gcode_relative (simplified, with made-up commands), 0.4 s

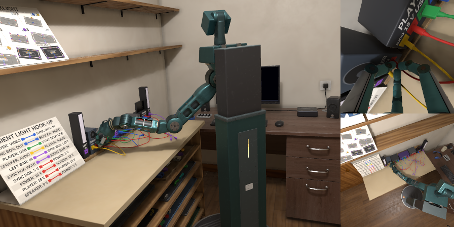R 377 625 885, 44 42 -80, -58 -54 -60, 6, tips 0 -12 153, 10 6 149, -9 5 149. Base. Camera -1232 844 1426, 89 -38 -25, -41 -91 -9

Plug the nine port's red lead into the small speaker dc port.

G91 G1 X-0.6 Y0.6 Z0.3 A0.0 B0.0 C0.0 S27.9
M100 (thumb) 0.0 -7.8 0.0
M100 (index) 7.8 4.6 2.9
M100 (middle) -11.7 7.6 3.8
